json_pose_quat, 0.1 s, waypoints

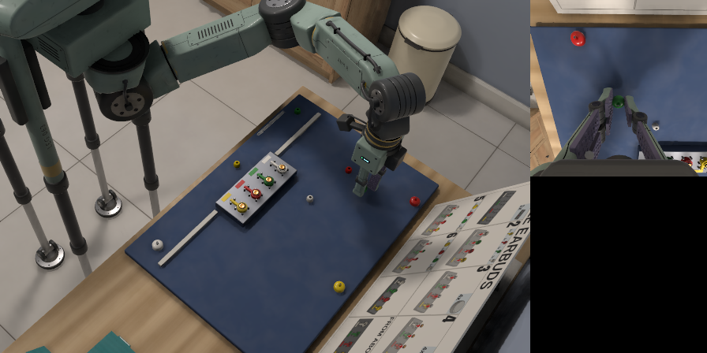R 734 139 54, 0 0 -100, -2 -100 0, 18. Base. Camera 932 -541 1006, -30 49 -82, 78 62 8
{"arm": {"position": [0.734, 0.139, 0.054], "rotation": [0.000, -1.000, 0.008, 0.000], "gripper": 0.018}, "base": [0.000, 0.000, 0.000]}

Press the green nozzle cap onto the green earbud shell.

{"arm": {"position": [0.728, 0.134, 0.066], "rotation": [0.000, -1.000, 0.014, 0.001], "gripper": 0.011}, "base": [0.000, 0.000, -0.001]}
